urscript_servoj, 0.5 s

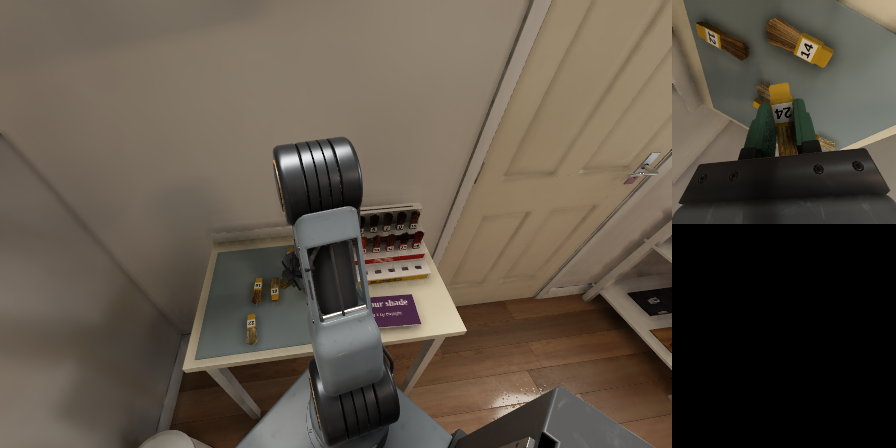R joints 31 25 136 101 12 -32, 399 -162 106, 41 -2 -91, -90 15 -40, 23. Torso joints 592. Base. Head -48 44. Camera -5 105 784, 48 -53 -70, -74 -67 0
servoj([0.5451, 0.4331, 2.3786, 1.7690, 0.2019, -0.5569])
rq_move(193)
set_torso([0.592])
set_base([0.000, 0.000, 0.0000])
set_head([-0.8353, 0.7725])

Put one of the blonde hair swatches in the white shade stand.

servoj([0.9905, 0.4791, 2.3806, 1.8626, 0.5048, -0.3256])
rq_move(218)
set_base([0.000, 0.000, -0.0002])
